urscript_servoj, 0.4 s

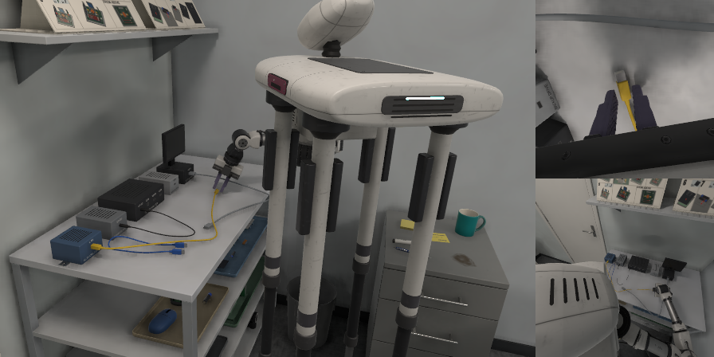R joints 42 81 -94 129 73 -70 110, 613 228 29, 14 36 -92, -33 -86 -39, 21. Torso joints 604. Base. Camera -950 537 686, 89 -29 -36, -30 -95 4
servoj([0.7282, 1.4193, -1.6470, 2.2468, 1.2710, -1.2298, 1.9148])
rq_move(207)
set_torso([0.604])
set_base([0.000, 0.000, 0.0000])

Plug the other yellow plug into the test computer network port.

servoj([0.7187, 1.3983, -1.6724, 2.2322, 1.2345, -1.2143, 1.9145])
